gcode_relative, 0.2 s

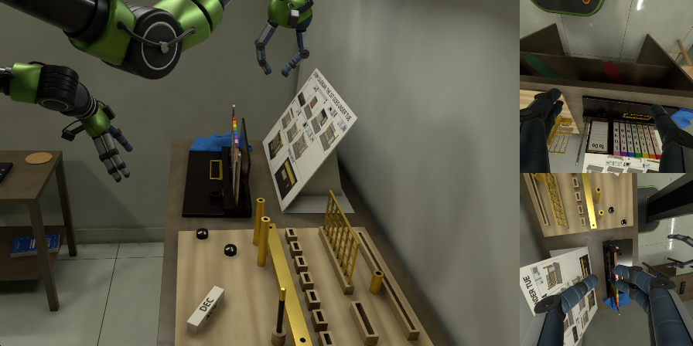R 571 233 1174, -15 0 -99, -99 3 15, 23, tips 0 -20 145, 12 20 147, -12 20 147. L 232 296 921, 48 0 -88, 0 100 -1, 126, tips 0 72 146, 12 -71 147, -12 -71 147. Base. Camera 385 -679 1423, 16 86 -48, 99 -14 7

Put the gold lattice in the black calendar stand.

T1 G91 G1 X19.2 Y-44.8 Z-21.4 A-0.2 B-0.6 C0.4 S23.0
T2 G91 G1 X0.1 Y-0.4 Z0.0 A0.0 B0.0 C0.0 S125.4
